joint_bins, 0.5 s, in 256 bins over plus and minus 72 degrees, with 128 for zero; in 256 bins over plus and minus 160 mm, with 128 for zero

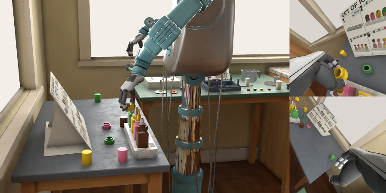R joints -37 52 36 114 80 -63 -34, 299 -449 278, 0 0 -100, 87 50 0, 35, tips 16 22 124, 21 72 126, 4 72 125. L joints 52 57 -102 123 21 -96 141, 307 321 175, 0 0 -100, -50 -87 0, 34, tips 14 -21 124, 21 -71 125, 4 -70 125. Torso joints 575. Base. Camera 233 1664 588, 0 -96 -26, -100 -1 1

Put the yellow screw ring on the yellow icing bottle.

128 128 128 128 128 128 128 94 128 128 128 128 128 128 128 128 128 122 112 128 132 127 110 140 53 128 128 128 128 128 128 128 128 128 128 128 128 128
